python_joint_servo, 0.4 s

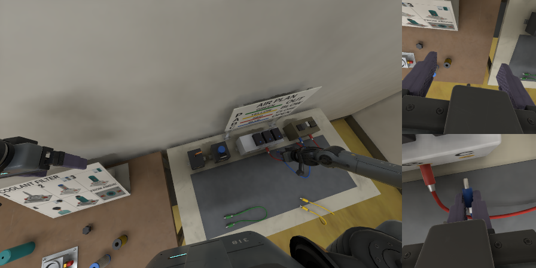R joints 54 89 -109 105 -19 -13 90, 302 -512 59, 28 3 -96, 10 -99 0, 14. L joints -2 129 20 133 -71 38 147, 331 348 490, 0 0 -100, 0 -100 0, 94. Torso joints 603. Base. Head -11 69. Camera 215 -10 857, 36 -7 -93, -19 -98 0
right.servo_j([0.951, 1.551, -1.910, 1.825, -0.339, -0.224, 1.567])
right.gripper.move(0.014)
left.servo_j([-0.029, 2.257, 0.342, 2.320, -1.231, 0.671, 2.572])
left.gripper.move(0.094)
torso.move(0.603)
base.move(0.000, 0.000, 0.000)
head.move(-0.188, 1.200)

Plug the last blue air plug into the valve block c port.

right.servo_j([0.953, 1.514, -1.897, 1.792, -0.355, -0.223, 1.592])
right.gripper.move(0.000)
left.servo_j([-0.028, 2.256, 0.342, 2.320, -1.231, 0.671, 2.572])
